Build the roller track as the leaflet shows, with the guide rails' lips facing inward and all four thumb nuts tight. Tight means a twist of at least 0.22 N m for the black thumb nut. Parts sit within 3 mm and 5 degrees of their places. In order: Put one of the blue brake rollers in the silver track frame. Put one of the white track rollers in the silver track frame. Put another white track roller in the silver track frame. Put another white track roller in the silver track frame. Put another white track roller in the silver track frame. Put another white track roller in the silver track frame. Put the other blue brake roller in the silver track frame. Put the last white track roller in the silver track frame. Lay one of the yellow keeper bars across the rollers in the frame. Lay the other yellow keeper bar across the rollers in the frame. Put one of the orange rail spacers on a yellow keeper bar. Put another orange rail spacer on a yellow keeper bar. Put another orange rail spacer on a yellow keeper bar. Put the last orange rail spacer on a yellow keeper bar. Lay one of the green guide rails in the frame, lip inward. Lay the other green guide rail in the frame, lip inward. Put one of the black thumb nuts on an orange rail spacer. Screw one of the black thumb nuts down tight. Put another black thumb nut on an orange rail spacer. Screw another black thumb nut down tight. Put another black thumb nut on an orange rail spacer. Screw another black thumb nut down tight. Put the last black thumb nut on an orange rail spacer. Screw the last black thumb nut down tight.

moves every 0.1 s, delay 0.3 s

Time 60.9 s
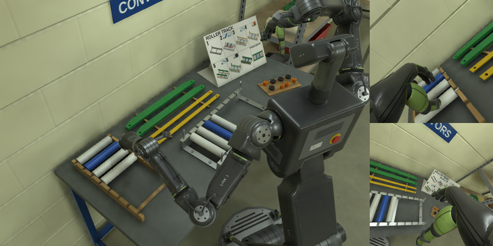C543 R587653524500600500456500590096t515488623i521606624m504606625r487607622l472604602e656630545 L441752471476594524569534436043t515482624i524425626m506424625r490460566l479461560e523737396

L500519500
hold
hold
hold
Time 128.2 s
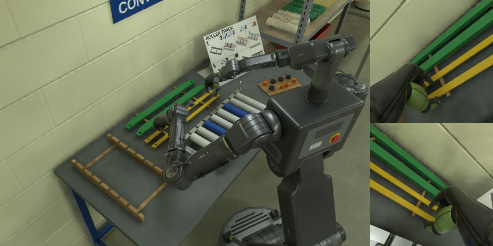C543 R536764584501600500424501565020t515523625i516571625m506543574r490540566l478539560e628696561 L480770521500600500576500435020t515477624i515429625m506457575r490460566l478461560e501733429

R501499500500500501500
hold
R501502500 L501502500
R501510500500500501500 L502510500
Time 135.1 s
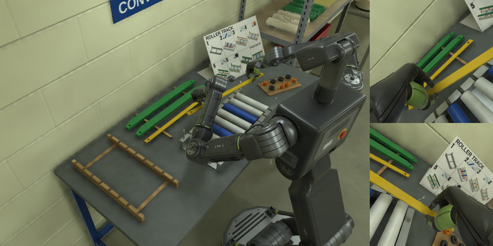C543 R581747594499600500431499572004t515534624i515562625m507545563r490543556l478542550e674682580 L520747536500600501569501427006t515468624i516440625m506455563r490457556l478458551e522735452

B498495529
B499498513
hold
R500498497500500500500
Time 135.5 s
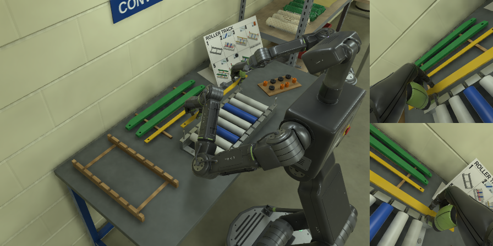C543 R567747589499600500422499563004t515534624i515562625m507545563r490543556l478542550e661682587 L514747523500600501578501437006t515468624i516440625m506455563r490457556l478458551e527735439

hold
hold
hold
R501503499 L501503500
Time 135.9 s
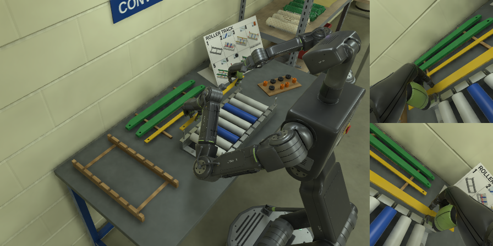C543 R567747588499600500422499562004t515534624i515562625m507545563r490543556l478542550e660682587 L514747522500600501578501438006t515468624i516440625m506455563r490457556l478458551e527735439

R502507500 L501506501
R502508500 L501507500
R501505499 L500506499
R501504498 L500505499
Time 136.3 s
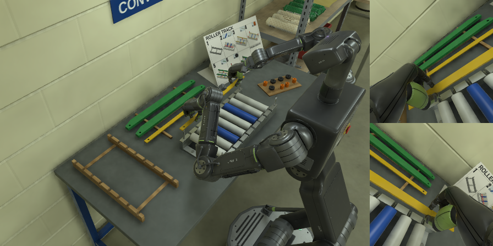C543 R567749589499600500422499562004t515534624i515562625m507545563r490543556l478542550e661683587 L514749522500600501578501438006t515468624i516440625m506455563r490457556l478458551e528736439

R500504498 L500504498
R500503498 L500504498
R500503498 L500504499
R500501499
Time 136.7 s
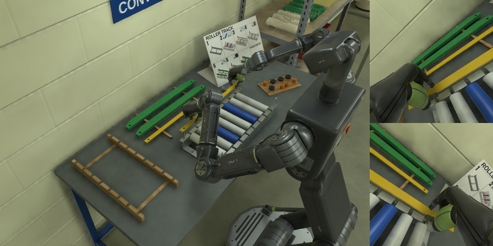C543 R567751589499600500422499562004t515534624i515562625m507545563r490543556l478542550e661684587 L514751523500600501578501438006t515468624i516440625m506455563r490457556l478458551e528737438

hold
hold
hold
hold
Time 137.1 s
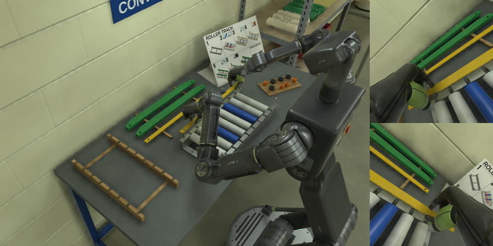C543 R567752589499600500422499562004t516534624i515562625m507545563r490543556l478542550e660684587 L514752523500600501578501438006t515468624i516440625m506455563r490457556l478458551e529738438

R500498498
R499498497 L500499497
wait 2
L500498499
R500499498
L500499499
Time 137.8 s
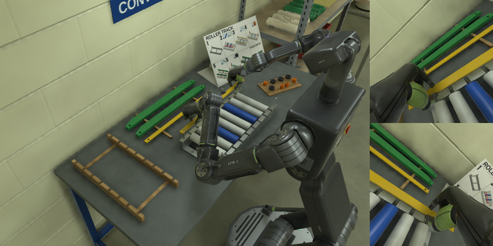C543 R567752588499600500422499562004t515534624i515562625m507545563r490543556l478542550e660684587 L514752522500600501578501438006t515468624i516440625m506455563r490457556l478458551e529738437

R498502497 L499502498
R497506497 L497505496
R500506495 L500505495
R503503494 L503503494
R501501497499500500500 L501501498
R498502501 L498501502499500500500
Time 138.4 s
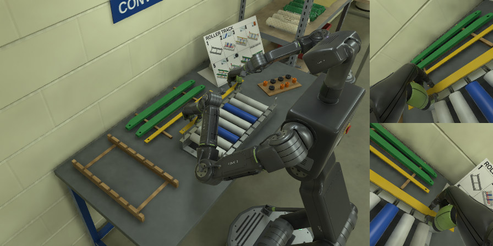C543 R567755588499600500422499562004t515534624i515563625m507545563r490543556l478542550e659685587 L514754522500600501578501437006t516468624i516440625m506455563r490457556l478458551e529738436

R501502499500500500500 L501501500
R505502497 L505501497
R503502500 L503501500
R499502503 L499501503
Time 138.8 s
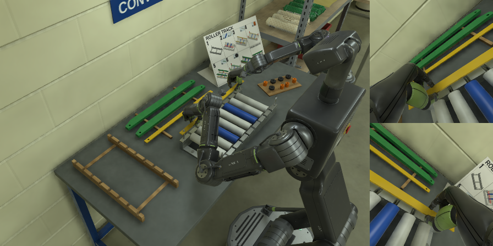C543 R567755588498600500422499562004t515534624i515563625m507545563r490543556l478542550e660686587 L514754522500600501578501438005t515468624i516439625m506455563r490457556l478458551e529738437

R499503501 L499502501
R500501496 L500501497
L500500496
L500499497
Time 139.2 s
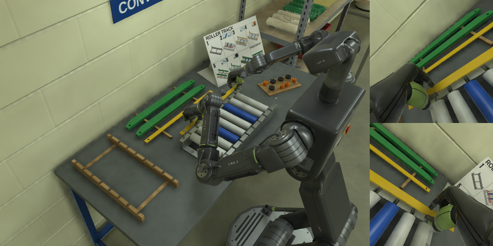C543 R567756589499600500422499562004t516534624i515562625m507545563r490543556l478542550e660686587 L514755523500600500578500438005t515468624i516440625m506455563r490457556l478458551e529739437

hold
hold
R500505498 L500506498
R500513498 L500513498
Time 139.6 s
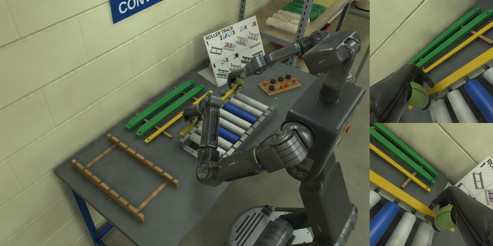C543 R567756588499600500422499562004t516534624i515562625m507545563r490543556l478542550e660686587 L514756522500600500578500438005t515468624i516440625m506455563r490457556l478458551e529739436

R500517498 L500517498
R500517498 L500518498
R500514498i507467483 L500515498
R500510498 L500510498
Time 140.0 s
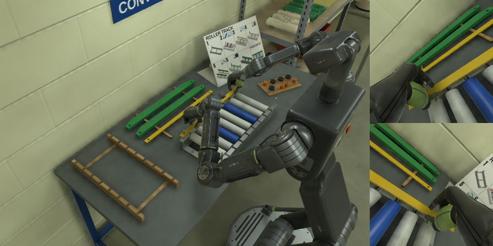C543 R567761588499600500422499562004t516534624i515562625m507545563r490543556l478542550e659688587 L514761522500600500578500437005t515468624i516440625m506455563r490457556l478458551e531741435

R500505498 L500505498
hold
hold
Rt502517494i503482494 L500500499t502483494i503517493
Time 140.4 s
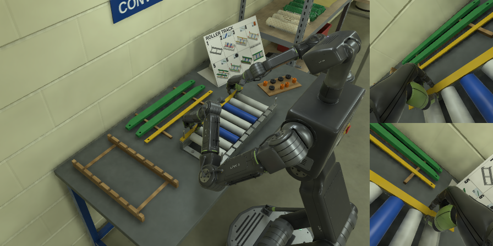C543 R567766588499600500422499562004t515534624i515562625m507545563r490543556l478542550e658691587 L514766522500600501578500437005t515468624i516440625m506455563r490457556l478458551e532743433

Rt500501500i500499500 Lt499500500i500501500
Rt500498500i500502500 Lt500502500i500498500
Rt500496500i500504500 Lt500504500i500496500
Rt501491500i500507500m500500502r500499502l500499501 Lt500507500i500493500m500500502r500501502l500501501
Rt500492500i500507500m500497504r500497503l501498505 Li500492500m500500504r500503503l501503503
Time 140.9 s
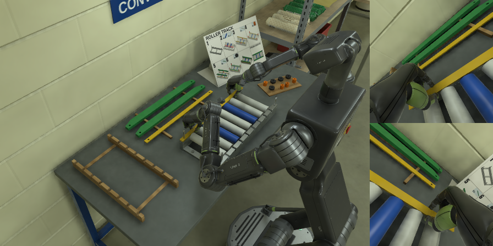C543 R567766588498600500422499562007t515532624i515564625m507545563r490543556l478542550e658691587 L514766522500600501578501438008t515470624i515438626m506455563r490457556l478458551e532743433

Rt500495500i500503500m500500506r500498506l500499504 Lt500503500i500496500m500501504r500501505l501502506
Rt500499500i500499500m500500506r500499504l501498504 Lm500501508r500501504l500500504
R500491499m500500506l501499504 L501493498m500501507l500500503
R500478499m500500502r500500502l501499504 L500483498m500500502r500500502l500500502
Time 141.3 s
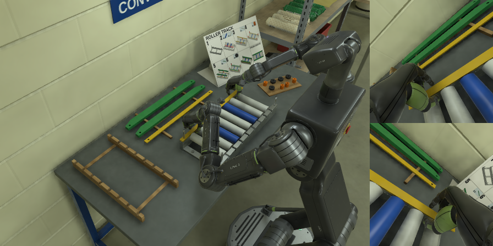C543 R567766588499600500422499562018t515524624i515571625m507543566r490541559l478540553e657691587 L514766522500600500578500438018t515476624i515430625m506455566r490459558l478460553e532743433

R489475501m500500502r500500502e491487501 L493477500m500500502r500500502
R469483505m499500502r500500502 L481480503r500500502l500500502
R451497508500501499500r500500502l500500501 L465490505500501500500r500500502e488485505
R441506508r500500502 L453500507r500500502e488484504
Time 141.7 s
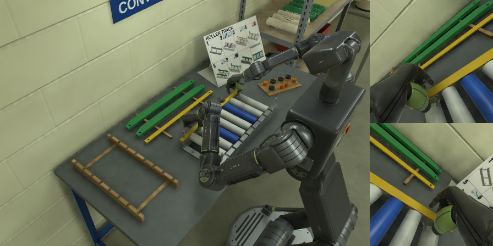C543 R566761588498600500422499563018t515524624i515570625m507543572r490540563l479539558e657688587 L514762522500600501578501438018t515476624i516430625m507456572r490459562l478460557e531741435

R439511508 L448506508r500500502e490486506
R441514508501501500500r500500501 L449509509501501500500l501501501
R451516506 L451511509
R467519503 L452513508500501500500
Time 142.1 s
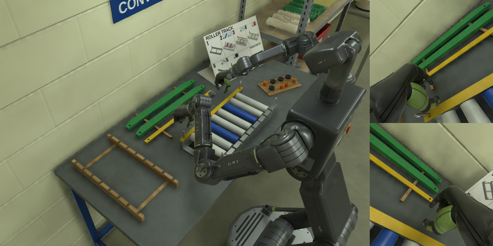C543 R545761591500600499422500563017t515524624i515570625m506543574r490540565l479539560e634689584 L497759525500600500578500437017t515476624i516430625m507457574r490459565l478460559e526734437

R484516502 L461515506
R495507501 L477517504
L489514502
R502499499500501500500 L497506500
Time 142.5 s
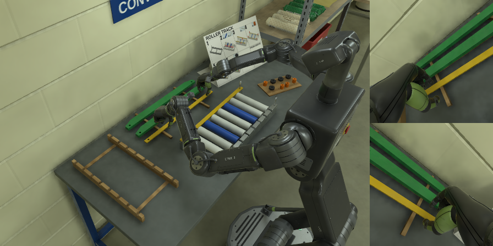C543 R526769594500600500423501564017t515524624i515570625m506543574r490540566l479539560e618695578 L476765528501600499577499436017t515476624i516430625m507457574r490459566l479461560e524729444

R502499499 L501500499501500501500
L501500499
hold
hold
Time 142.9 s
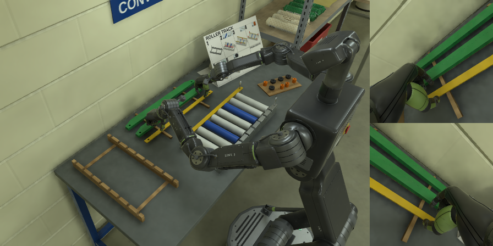C543 R526770594500600500423500564017t515524624i515570625m506543574r490540566l479539560e617695577 L471769529501600500576499436017t515476624i516430625m507457574r490459566l479461560e524729445

hold
hold
R502499500 L502498500
hold
hold
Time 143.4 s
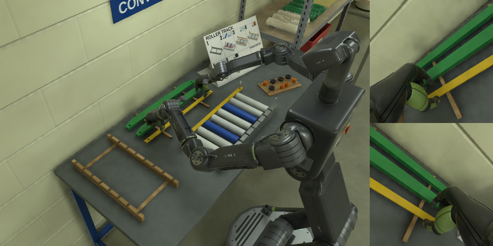C543 R526770594500600500424500564017t515524624i515570625m506543574r490540566l479539560e617695577 L471770529500600500577500436017t515476624i516430625m507457574r490459566l479461560e524729445

hold
R501507499t500498500i500502500 L501507499t500502500i500498500
R500515499500499501500 L502515499
R500518499 L502519499
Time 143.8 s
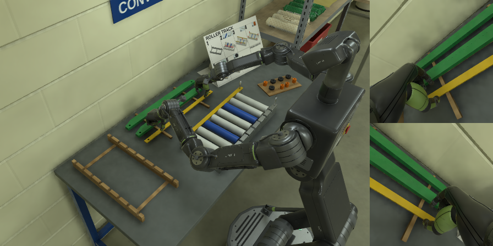C543 R526770594500600500424500564017t515524624i515570625m506543574r490540566l479539560e618695577 L471770529500600500577500436018t515476624i516430625m507457574r490459566l479461560e524729445

R501515499 L501515499
R501507499 L501508499500500501500
hold
hold
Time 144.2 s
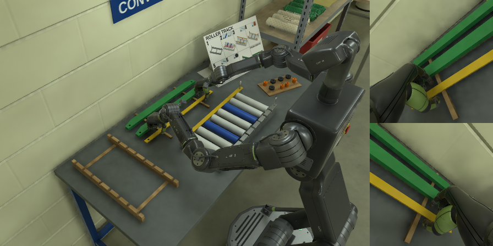C543 R526778594500600499423500564020t515522624i515572625m506543574r490540566l479539560e616699576 L471777529501600500577500436020t515478624i516428625m507457574r490459566l479461560e526731446

hold
R501499499t500506500i500495500 Lt500496500i499505500
L500499499
Rt500505500i500495500 Lt500496500i500505500
Rt500505500i500495500 Lt500496500i500505500
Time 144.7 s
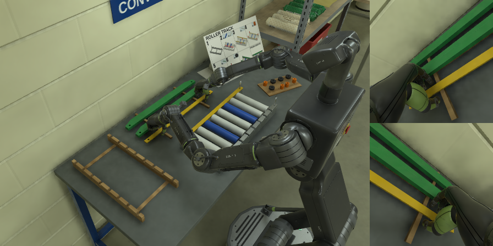C543 R526778594499600500423500564019t515523624i515571625m506543574r490540566l479539560e616700576 L471777529500600500577500436019t515477624i515429625m507457574r490459566l479461560e526731445

Rt500504500i500495500 Li500505500
Rt500504500i500495500 Lt500497500i500505500
Rt500505500i500494500 Lt500497500i501506500
Rt500506498i500493498 Lt500496500i501506500
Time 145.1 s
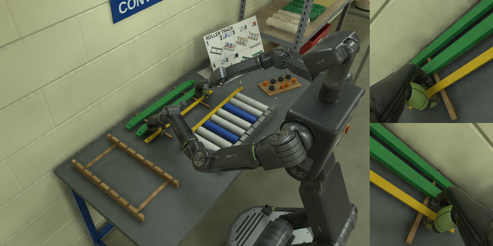C543 R526778594500600500423500564010t515529625i516565626m506543574r490540566l479539560e616700576 L471778529500600500577500436011t515472624i515435626m507457574r490459566l479461560e526731445

Rt502519493i503481492m500500498r500500498l500501498 Lt500496499i501507498
Rt504531486i506470485m501500497r500500497l501500497 Lt501482494i503519492m500500498r500500498l500499498
Rt504534484i506469484r500500497l501500497 Lt503470488i505529486m500500497r500500497l501500497
Rt504534484i506468484m500500497r500500497l501501497 Lt504466485i506531484m500500497r500500497l501500497
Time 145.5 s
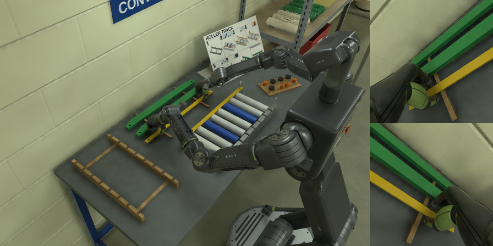C543 R526778594500600500423500564006t515531624i515561625m506543573r490540565l479539559e616700576 L471777529500600500577500436008t515471624i516439626m507457574r490459566l479461560e526731446

Rm500500497r500500497l501500498 Lt504466485i506532483m500500497r500500497l501500497
Rm500500497r500500497l500500498 Lm500500497r500500497
Rt504533485m500500497r500500497l500500498 Lm500500497r500500497l500500498
Lm500500497r500500497l500500498
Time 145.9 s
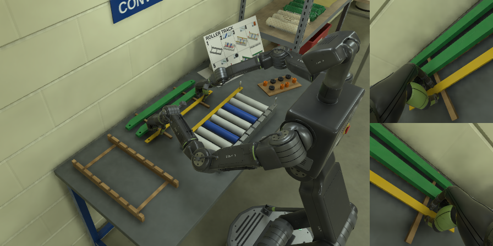C543 R526778594500600500423500564004t515533624i516561625m506543570r490540562l479540556e616700576 L471778529500600500577500436005t515469624i516441625m507456571r490460563l479461557e526731445

R501496498m500500497r500501498l500501498 L501496499
R501485499 L501485499m500500497r500499497l500499498
R501471499 L501471499
R501456499m500501498r499501498l500501499 L501456499
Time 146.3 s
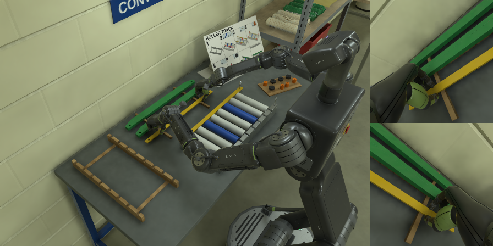C543 R526778594500600500423500564004t515533624i516561625m507543566r490540558l479540553e617700576 L471777529500600500577500436005t515469624i516441625m507456567r490460559l479461554e526731445

R504447498 L503448498m500499498r499499499l500499499
R511445494 L511446494e488483497
R520450489m500501499r500502499 L521451489
R532463482 L534463481i506532483r500499499l500499499
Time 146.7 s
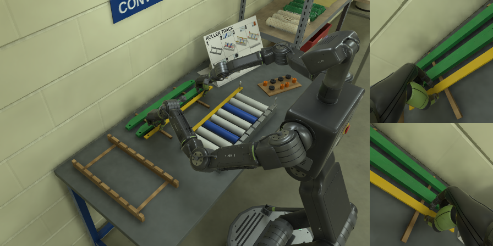C543 R526761594499600500423499564005t515533624i516561625m507544563r490542556l478541551e620691579 L471761529500600500577501436006t515469624i516441625m507456564r490459557l479459552e523727445

R542475476 L545475475
R548487473500499499500 L550487472500499499500
R549494472 L552494472
R548498473e536496505 L552499472499499499500
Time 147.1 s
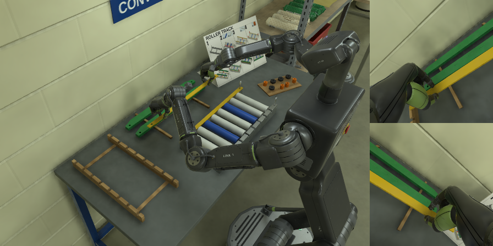C543 R536746589499600500423499564005t515533624i516561625m507545563r490543556l478542551e633681584 L482746524499600501577501436006t515469624i516441625m507455563r490458556l478458551e520727437

R549500472499499499500e537497503 L552500472
R549501472499498499500e539501502 L551500472
R547503473e536504500 L549502472499500499500
R536506479e525504499 L538506478
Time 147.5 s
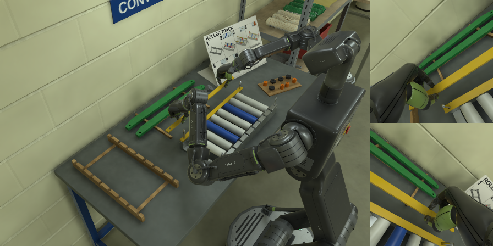C543 R560743577499600501422499563005t515533624i516561625m507545563r490543556l478542551e650679587 L507743511499600501578501437006t515469624i516441625m507455563r490457556l478458551e523733428

R524511486 L524512486
R511508493 L511508493
hold
hold
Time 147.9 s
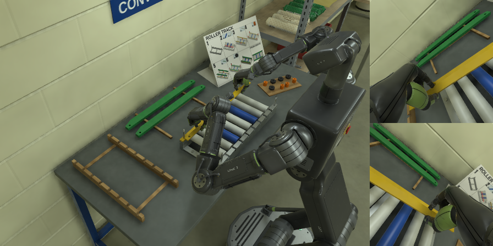C543 R574745569499600500422499562005t515533624i516561625m507545563r490543556l478542551e662681587 L522745502499600501578501437006t515469624i516441625m507455563r490457556l478458551e527738423

hold
hold
hold
Lt505466485r500499500 B496499500
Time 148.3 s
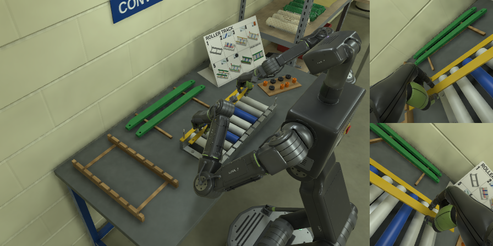C543 R576747568500600500422500562005t515533624i516561625m507545563r490543556l478542551e663682587 L524747502500600500578500437006t515469624i516441625m507455563r490457556l478458551e527738423

B485495500
B471490500
B458486500
B450484500
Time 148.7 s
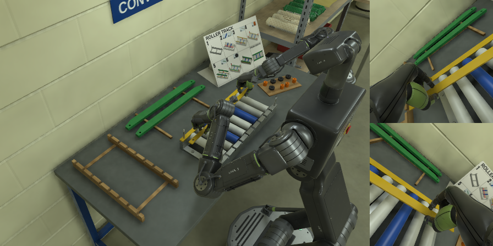C543 R577747568500600500422501562005t515533624i516561625m507545563r490543556l478542551e665682586 L524747501500600500578500437006t515469624i516441625m507455563r490457556l478458551e530738422

B448484500
L500500501500499500500 B454485500
B466489500
B480494500
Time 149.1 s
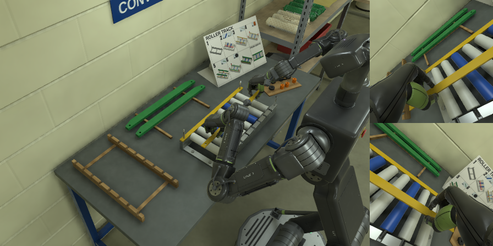C543 R596747561500600500422500562005t515533624i516561625m507545563r490543556l478542551e685682579 L544746494500600500578500437006t516469624i516441625m507455563r490457556l478458551e549738414

hold
hold
hold
hold
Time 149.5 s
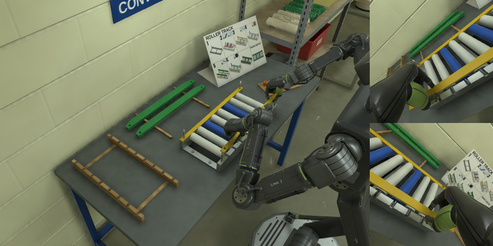C543 R609747556500600500422500562005t515533624i516561625m507545563r490543556l478542551e694682575 L557746489499600500578501438006t515469624i516441625m507455563r490457556l478458551e559738411

hold
hold
hold
Rt506533485
